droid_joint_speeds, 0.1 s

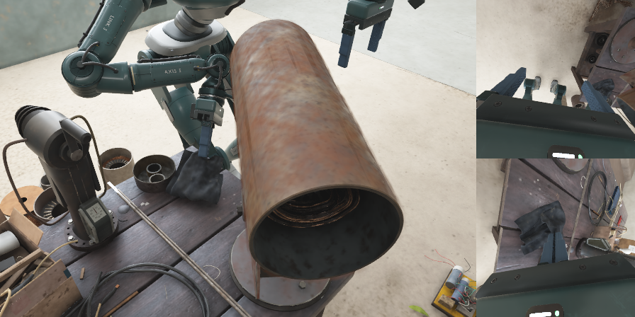R joints 30 57 -61 129 14 -109 23, 375 -332 97, 38 -55 -74, 43 -61 67, 2. L joints 84 -4 -54 54 62 -115 50, 547 -11 313, 0 0 -100, 0 -100 0, 110. Torso joints 246. Camera 920 -744 668, -54 53 -66, 69 73 2

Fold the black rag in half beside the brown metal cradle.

[-0.05, -0.11, -0.09, -0.02, -0.18, -0.13, 0.12, 1.00, 0.00, 0.00, 0.00, 0.00, 0.00, 0.00, 0.00, 0.00, 0.000]
